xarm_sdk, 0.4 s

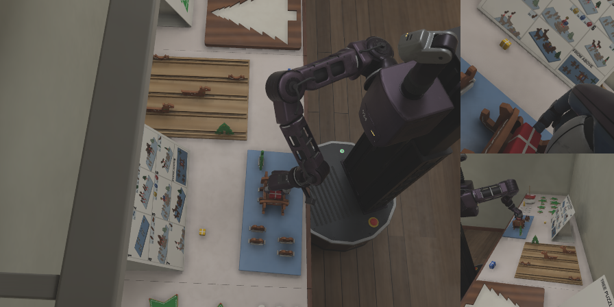R 433 76 96, 2 2 -100, 93 -38 1, 21, tips 13 16 105, 12 62 105, 5 37 54, -8 36 47, -19 35 43. Base. Camera 705 425 1485, -12 -35 -93, -95 30 0
arm.set_servo_cartesian([433.3, 76.2, 96.3, 179.4, -1.6, 67.9])
arm.set_gripper_position(221)
arm.move_thumb(13.1, 16.1, 104.6)
arm.move_index(12.1, 62.0, 105.3)
arm.move_middle(5.3, 37.3, 53.8)
arm.move_ring(-8.1, 36.1, 47.5)
arm.move_little(-18.5, 35.1, 43.4)
base.move(0.0, 0.0, 0.0)

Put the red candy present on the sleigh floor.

arm.set_servo_cartesian([433.0, 76.3, 76.3, 179.4, -1.6, 67.8])
arm.set_gripper_position(65)
arm.move_thumb(14.1, 29.1, 102.6)
arm.move_index(13.9, 49.6, 102.9)
arm.move_middle(5.3, 37.4, 52.7)
arm.move_ring(-8.1, 36.1, 47.8)
arm.move_little(-18.5, 35.1, 42.7)
base.move(0.1, 0.0, 0.0)
